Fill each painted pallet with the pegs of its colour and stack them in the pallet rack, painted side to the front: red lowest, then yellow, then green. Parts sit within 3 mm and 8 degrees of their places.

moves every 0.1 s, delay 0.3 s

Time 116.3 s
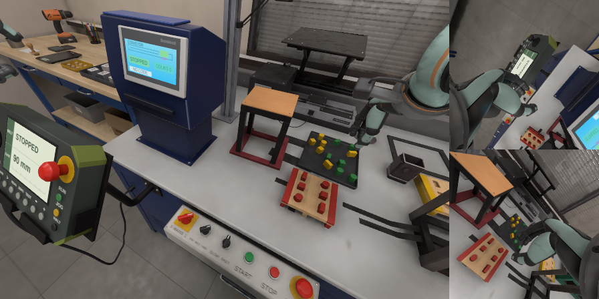C544 R571553314500600500546501589027t512519604i520559605m505559605e626527261 L433519310549561562538421549030t513482604i520439605m506439605e389499235 E488532

hold
R500499499
hold
R500499498
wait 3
B495494496
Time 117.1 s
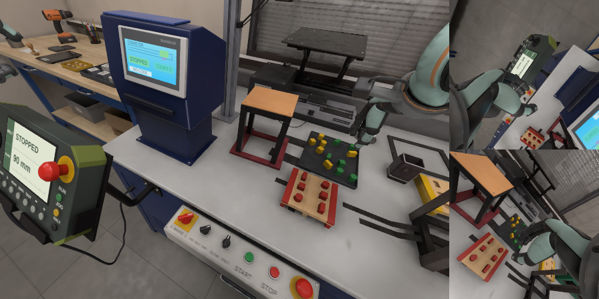C544 R571553314500600499547501589027t512519604i520559605m505559605e625527261 L433519310549561562538421549030t513482604i520439605m506439605e389499235 E488532

B485485488
B476475481
B468467475
B462462471
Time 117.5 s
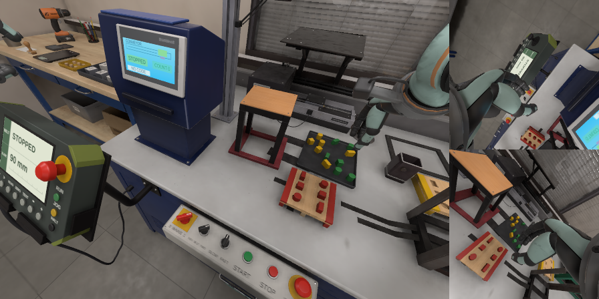C545 R571553314500600499547501588027t512519604i520559605m505559605e626526261 L434519310549561562537421549030t513482604i520439605m506439605e390499234 E489532

B460460469
B461460470
B465464473
B471471477
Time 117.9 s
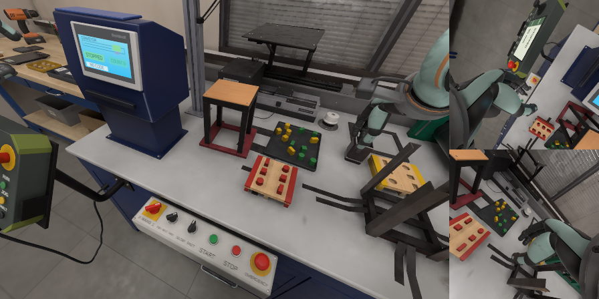C544 R571553314499600500547501588027t512519604i520559605m505559605e622526263 L434518310549562562538421548030t513482604i520439605m506439605e386499235 E488532

B480479484
B490489492
B495493495
B491486491
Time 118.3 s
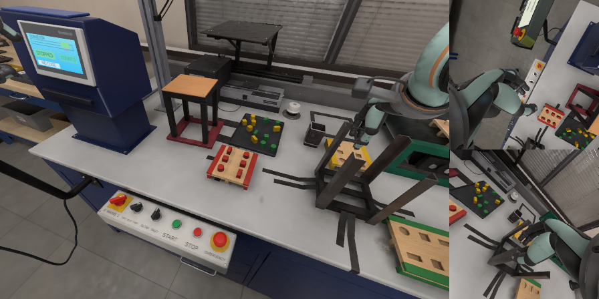C544 R570554315499600500547501589027t512519604i520559605m505559605e622527264 L433518311549562562538421549030t513482604i520439605m506439605e386500236 E488532

B484474483
B477464476
B471457471
B468453469
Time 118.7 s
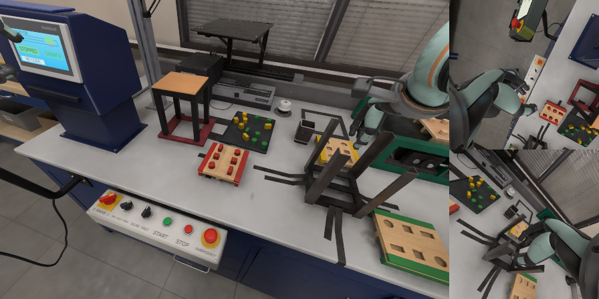C545 R571553314501600499547501589027t512519604i520559605m505559605e627527262 L434520310550561562537421549030t513482604i520439605m506439605e391499234 E489532

B469453469
B472457471
B476464476
B483474483
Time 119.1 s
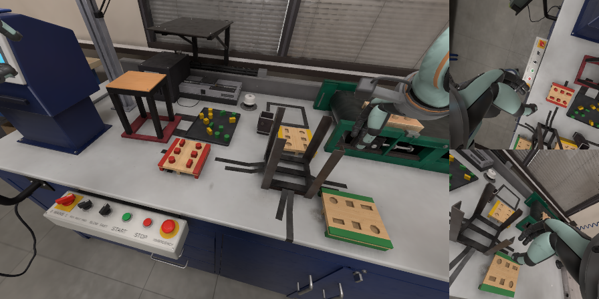C544 R571553314499600500547501588027t512519604i520559605m505559605e621526263 L434518310549562562538421548030t513482604i520439605m506439605e385499235 E488532

B491487491
hold
hold
hold
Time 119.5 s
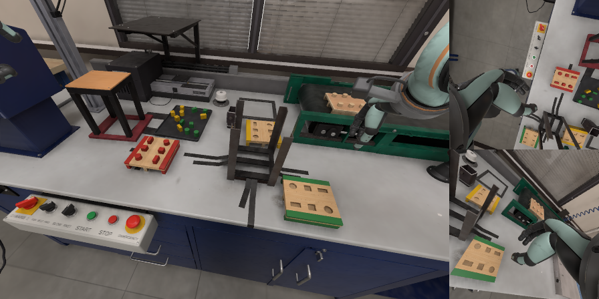C544 R570554314499600500547501589027t512519604i520559605m505559605e622527263 L433518310548562562538421548030t513482604i520439605m506439605e386500235 E488532

hold
hold
hold
hold
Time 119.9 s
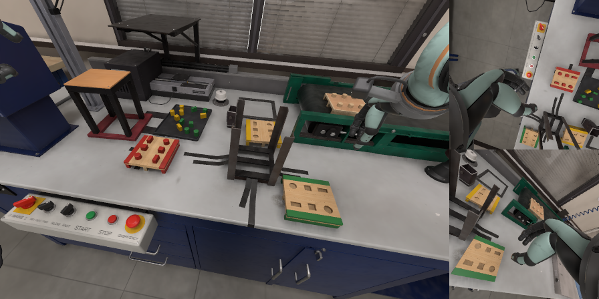C544 R571553314500600499546501589027t512519604i520559605m505559605e627527261 L433519310549561562537421549030t513482604i520439605m506439605e391499235 E488532

hold
hold
L499501499t500501500i500499500m500499500
L500510503500499500500t500506500i500494500m500494500
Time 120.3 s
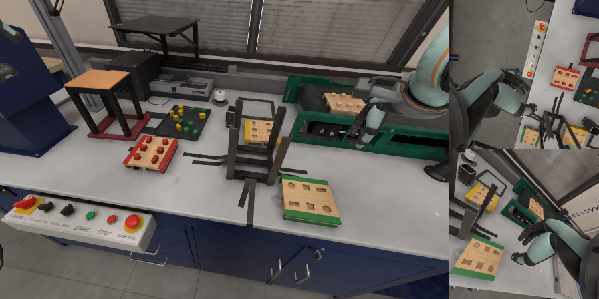C544 R571553314500600499547501589027t512519604i520559605m505559605e625527261 L433518310549561562538421548030t513482604i520439605m506439605e389499235 E488532

L500522508500498500500
L499535515500497500500
L497546519500495500500
L497552521500495500500
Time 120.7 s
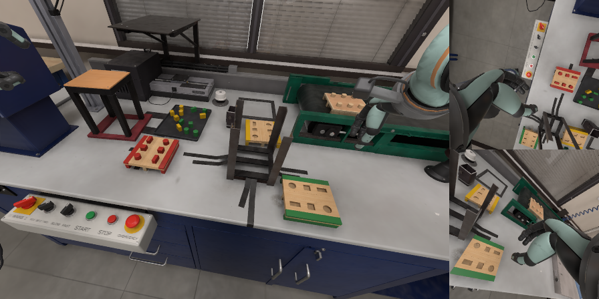C544 R571553314500600499547501588027t512519604i520559605m505559605e625527261 L433522312548562562537421549036t513485604i520436605m506436605e389500236 E488532

L497555522501495500500
L497555522501495500500e499516518
L497555521501495500500
L498554522501495500500
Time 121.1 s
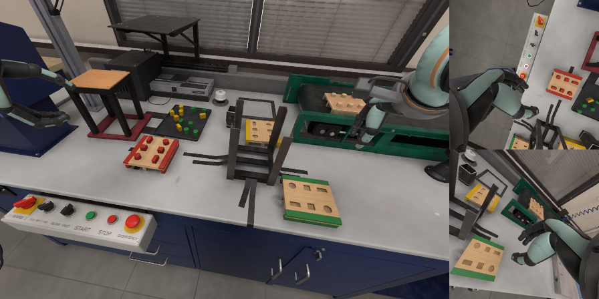C544 R571553314500600499547501588027t512519604i520559605m505559605e626527261 L433544321544562565534421552042t513488604i520433605m506433605e387506241 E488532

L498555522500494500500
L497556522500494500500
L497555522501495500500
L497552521501495500500
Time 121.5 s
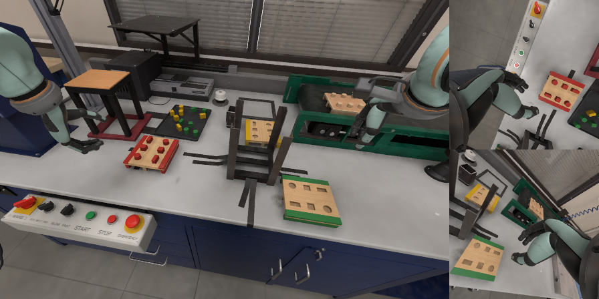C544 R571553314500600500547501588027t512519604i520559605m505559605e625527261 L432569332539562569530421554042t513488604i520433605m506433605e387514250 E488532

L497548520501495500500e511523523
L498538515501496501500e510519518
L499525510501497501500
L499512505
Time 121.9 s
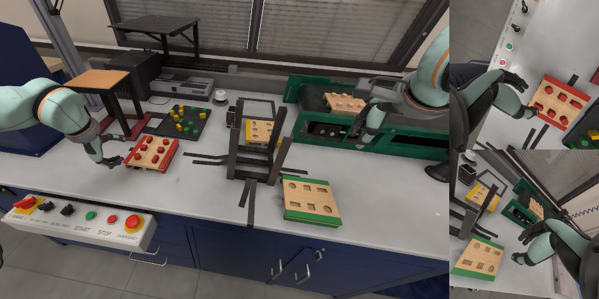C544 R571553314500600499547501588027t512519604i520559605m505559605e626527261 L431593342533562571525421557042t513488604i520433605m506433605e390526261 E488532

hold
L499499499
hold
hold
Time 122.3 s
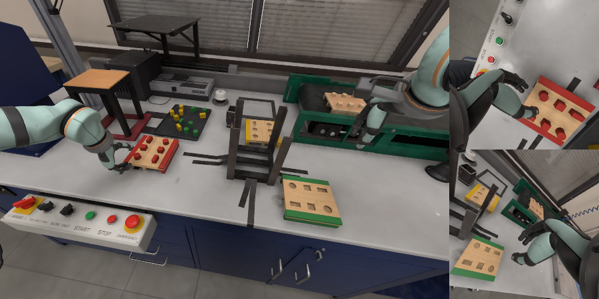C545 R571553314500600499547501588027t512519604i520559605m505559605e626526260 L430603346531562573524421557042t513488604i520433605m506433605e393532266 E488532

hold
hold
L500498499
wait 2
L501508502
L501518504
L502523505
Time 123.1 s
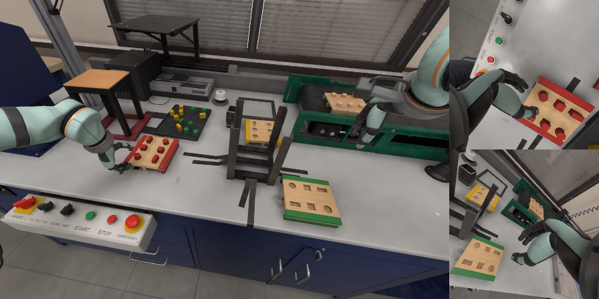C544 R571553314500600499547501588027t512519604i520559605m505559605e626527261 L430603346530562573524421557042t513488604i520433605m506433605e393532266 E488532

L502522505
L503515506
L503506507
L505500509
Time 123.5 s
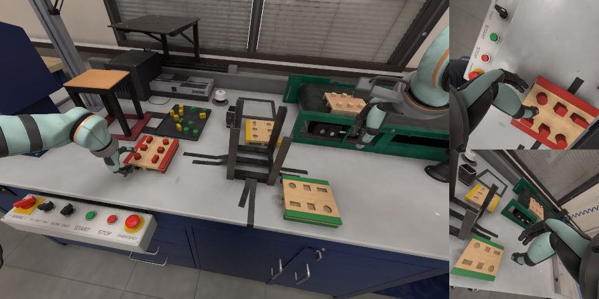C544 R571553314500600499547501588027t512519604i520559605m505559605e626527261 L431610348531562573524421557042t513488604i520433605m506433605e395536269 E488532

L506498510
L504498506
hold
hold
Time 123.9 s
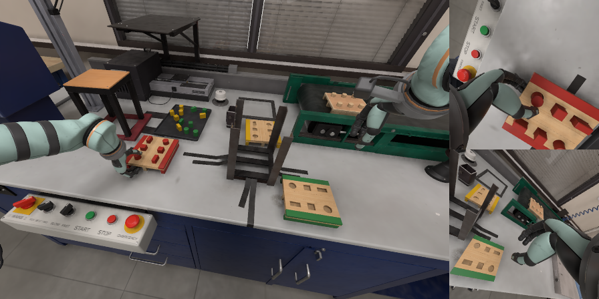C544 R571553314500600499547501588027t512519604i520559605m505559605e626527261 L432615352531562573524421557042t513488604i520433605m506433605e398540272 E488532

hold
L500499499
L500499499501500499500t500496500i500502500m500503500
L499498497506500497500t500494500i500505500m500505500
L498497495511499496500
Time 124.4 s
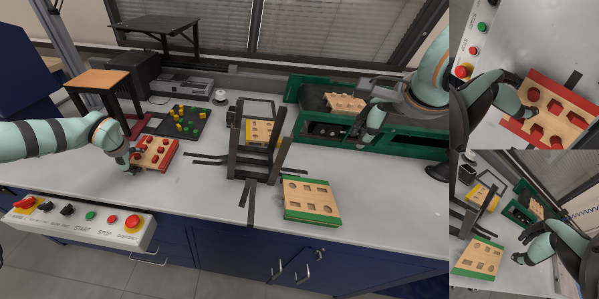C544 R571553314500600499547501588027t512519604i520559605m505559605e626527261 L433615354530562573524421557042t513488604i520433605m506433605e400541274 E488532

L497496494514499494500t500496500i500499500m500505500
L497495494516500493500t500496500m500505500
L497496494517500493500m499500500
L498496494517500493500t500496500m500499500
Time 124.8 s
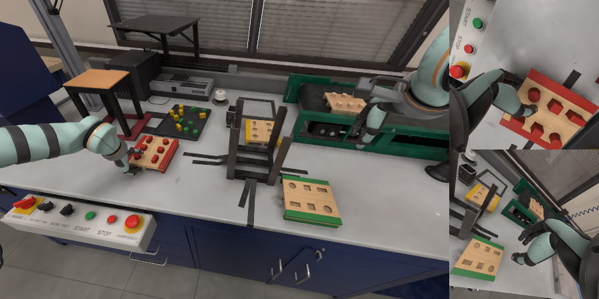C545 R571553314500600499547501588027t512519604i520559605m505559605e625526260 L433614353532554578521416550034t513483604i520436605m506437605e396541271 E488532

L498496494515501494500t500496500
L499496494512501495500t500496500
L499497496507500497500t500496500
hold
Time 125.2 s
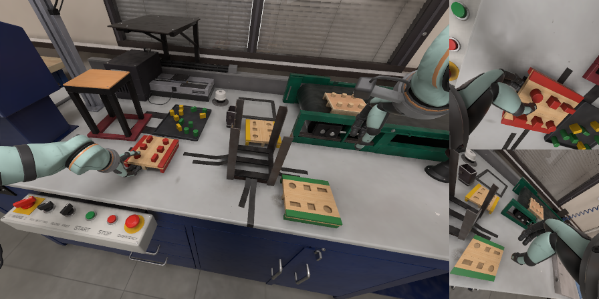C544 R571553314500600499547501588027t512519604i520559605m505559605e626527261 L432612352536529589511404527031t513479604i520434605m505437606e387544263 E488532

Lt500497500
Lt500497500
Lt499497500
Lt499497500
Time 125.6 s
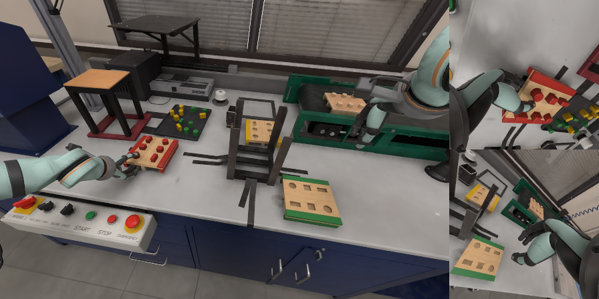C544 R571553314500600499547501588027t512519604i520559605m505559605e626527261 L432611351538518591507402516026t513474604i520434605m506436606e384548259 E488532

Lt500497500
Lt500497500
Lt500497500
Lt500496500
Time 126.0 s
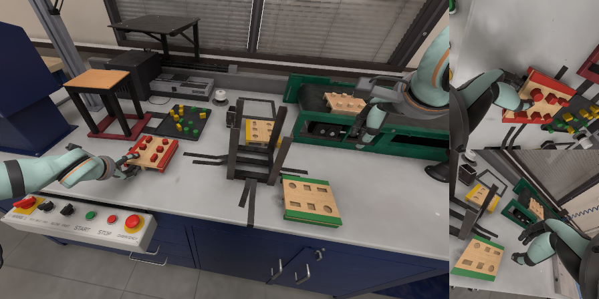C544 R571553314500600499547501588027t512519604i520559605m505559605e626527261 L432611351538518591507402516023t513471604i520434605m506436606e384548259 E488532

hold
Lt500496500
Lt500498499i500502500m500503499
Lt501489495i499507500m499508498
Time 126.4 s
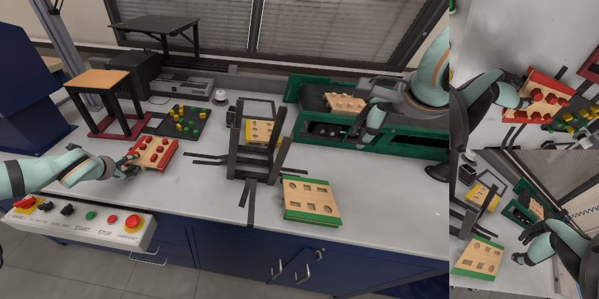C544 R571553314500600499547501588027t512519604i520559605m505559605e626527261 L432611351538518591507402516019t513467605i520434605m506436606e384547259 E488532

Lt503479488i499512498m499514495
Lt504475485i499515497m499516494
Lt503479487
Lt503479487i499513497m499516494
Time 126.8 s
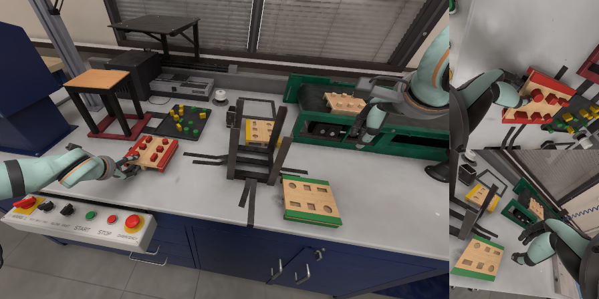C544 R571553314500600499547501588027t512519604i520559605m505559605e626527261 L432611351538518591507402516009t513460602i519438605m505439605e384547259 E488532

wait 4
L501498498
hold
hold
hold
L500489498507500497500
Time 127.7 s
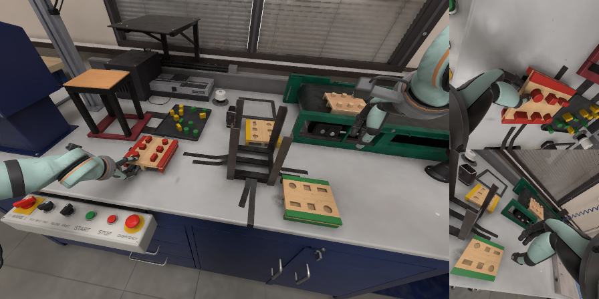C544 R571553314500600499547501588027t512519604i520559605m505559605e626527261 L432611351538518591507402516006t513458601i520440605m505440605e384547259 E488532

L500478498513500495500
L500471497515500494500
L500466497515501494500e490507484
L500457498511502495500t502477486m500513495e493491488
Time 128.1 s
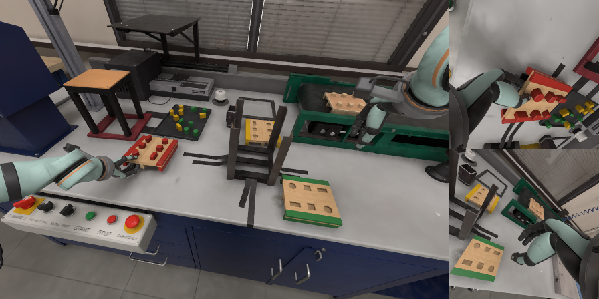C545 R571553314500600499547501589027t512519604i520559605m505559605e625527260 L432608350538511592504401510006t513459602i520440605m505440604e383548257 E488532

L502450499507503497500e496477492
L506451498503507499500e501465497
L510457497501512499500e506456500
L510471497500513499500e509459503
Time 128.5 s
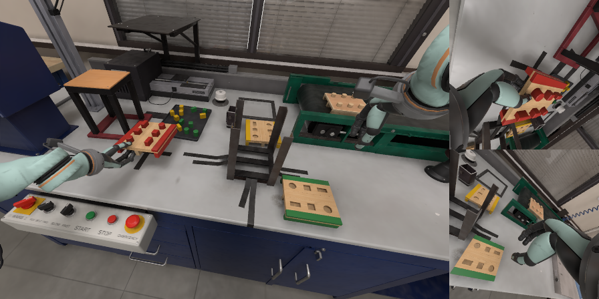C544 R571553314500600499547501588027t512519604i520559605m505559605e626527261 L432591350540492591497400492006t514460602i520440605m505441604e378549251 E488532

L507484498500511500500e507477504
L507491499501511500500e502498503
L508492498501512500500
L509492497501512500500
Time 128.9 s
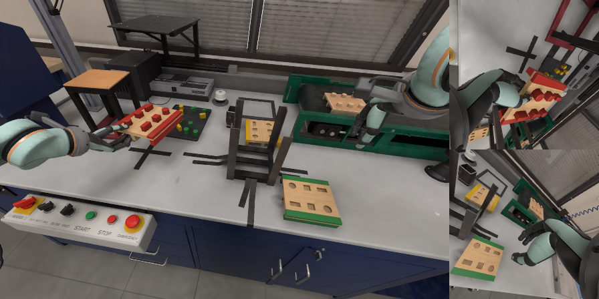C544 R571553314500600499547501588027t512519604i520559605m505559605e625527261 L436576349554490584495400492006t514460602i520440605m505441604e380532249 E488532

L513488496501518500500
L521483496500528499500
L525475496500533499500
L526467496501534499500
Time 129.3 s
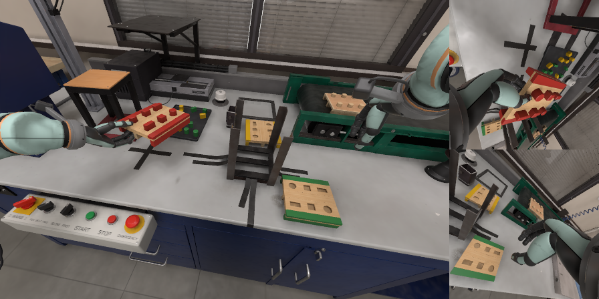C544 R571553314500600499547501588027t512519604i520559605m505559605e626527261 L440573348568491573494400493006t514460602i520440605m505441604e379535250 E488532

L526461496501534499500
L526457497501532499500
L522462497501526499500t502476485m500512497
L516471497501519500500
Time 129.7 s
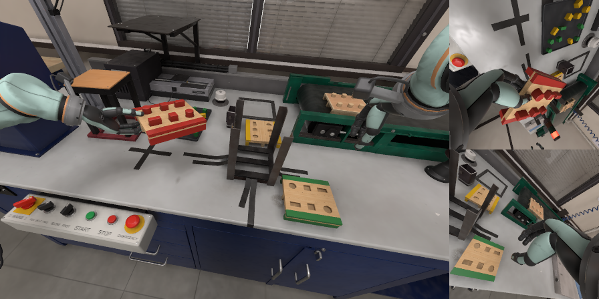C544 R571553314500600499547501588027t512519604i520559605m505559605e626527261 L452562346594490532491400498006t514460602i520440605m505441604e383543258 E488532

L509483498501511500500
L503493498
L500497498
hold
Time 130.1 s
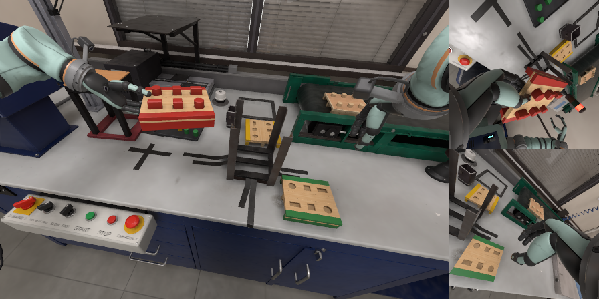C544 R571553314500600499547501588027t512519604i520559605m505559605e625527260 L460548344599490497490401500007t513460602i520440605m505441604e396538271 E488532

hold
B502499494
B506498480
B510497464
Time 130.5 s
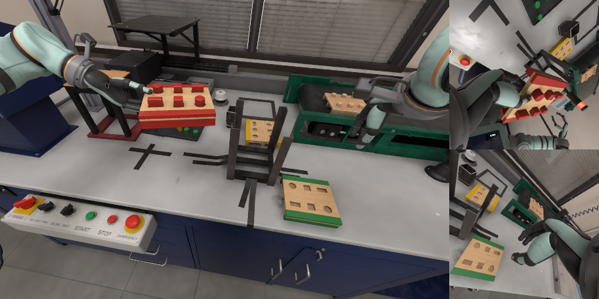C544 R571553314500600499547501588027t512519604i520559605m505559605e626527260 L460547344599490496490401500007t513460602i520441605m505441605e398537272 E488532

B514495450
B518494440
B519494436
L501498498500500499500 B518494437
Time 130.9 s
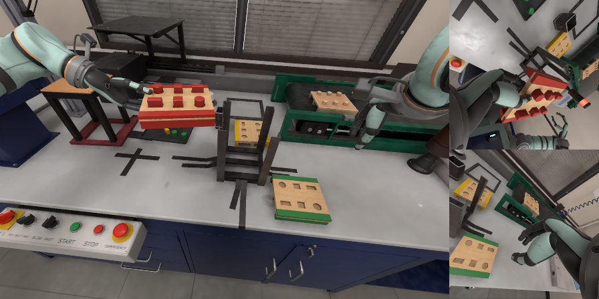C544 R571553314500600500547501588027t512519604i520559605m505559605e625527263 L460547344599490496490401500007t513460602i520441605m505441605e398537270 E488532

B516494444
B513496455
B509498471
B504499488
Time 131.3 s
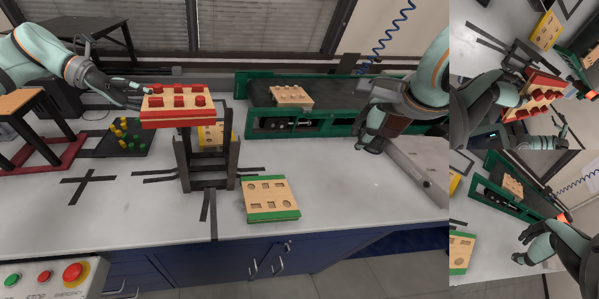C545 R571553314500600499547501588027t512519604i520559605m505559605e624526261 L460548344599489496489401501007t513460602i520441605m505441605e397537268 E488532

hold
hold
hold
hold
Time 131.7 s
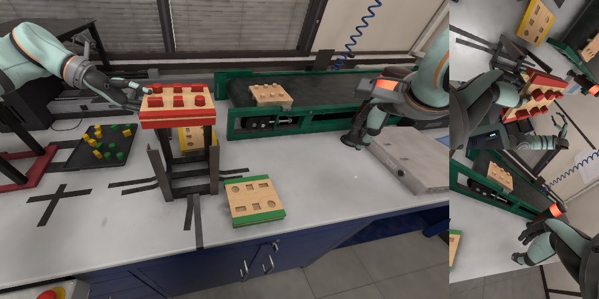C545 R571553313499600499547501588027t512519604i520559605m505559605e625526260 L460547343599489496489401500007t513460602i520441605m505441605e398537271 E488532

hold
L501508499501500499500
L502517499501500498500
L503521498501500497500
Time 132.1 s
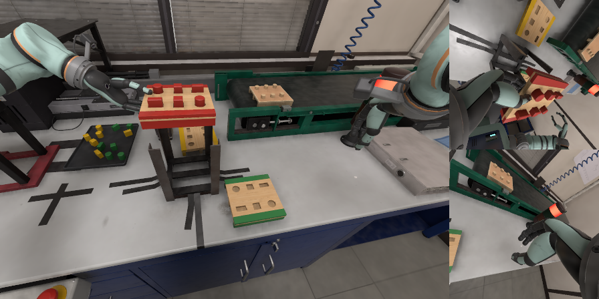C544 R571553314500600499547501588027t512519604i520559605m505559605e626527261 L460547344599489496489401500007t513460602i520441605m505441605e398537272 E488532

L503522499
L501523499501500499500
L500524498
L500530498
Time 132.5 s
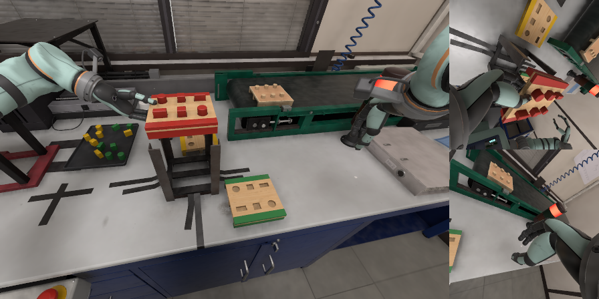C544 R571553314500600499547501588027t512519604i520559605m505559605e626527260 L462556344599487496487401499007t513460602i520441605m505441605e397541272 E488532

L500538498
L500546498
L499551499
L500552499
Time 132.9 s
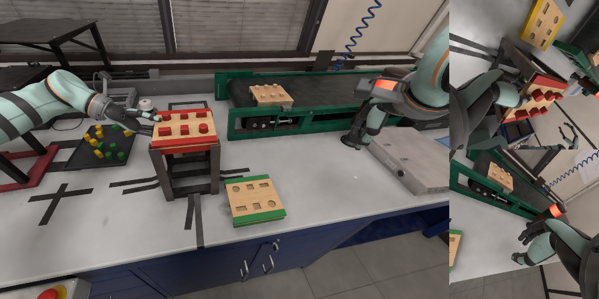C544 R571553314500600499547501588027t512519604i520559605m505559605e626527261 L462569344599487495487401498007t513460602i520441605m505441605e397548272 E488532

L500549498
L500539498
L500526498
L500513498
